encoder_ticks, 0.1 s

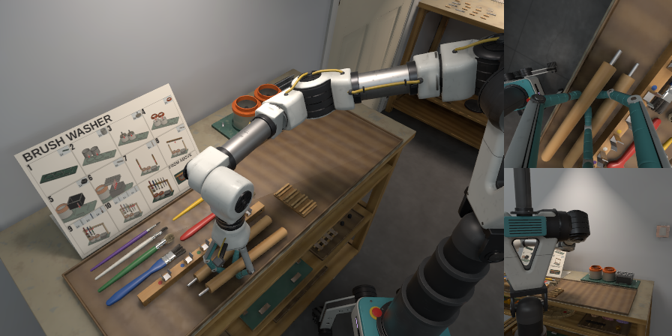R joints 71 14 -78 69 -111 89 -83, 576 38 18, 0 0 -100, 72 -69 0, 27, tips 0 -21 200, 17 10 199, -16 10 199. Torso joints 384. Base. Camera 532 499 851, 0 -70 -72, -100 -2 2
2858,2207,1160,2829,787,3063,1099,27,0,-21,200,17,10,199,-16,10,199,384,0,0,2048

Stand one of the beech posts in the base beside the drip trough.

2858,2207,1161,2829,787,3063,1098,31,0,-22,200,19,11,200,-17,11,200,384,0,0,2048
